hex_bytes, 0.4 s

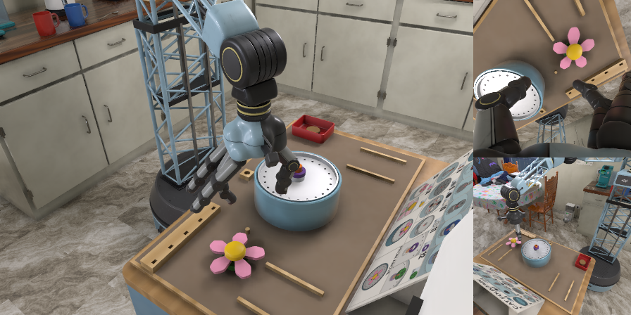R 18 508 603, 1 100 0, -97 1 -23, 81, tips 0 -53 176, 30 125 157, 0 51 178, -30 125 157. Camera 666, -2 58 82, 100 4 0

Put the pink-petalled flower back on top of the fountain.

93A9719217FD7F791165A8007D480080080080080082D800800800800
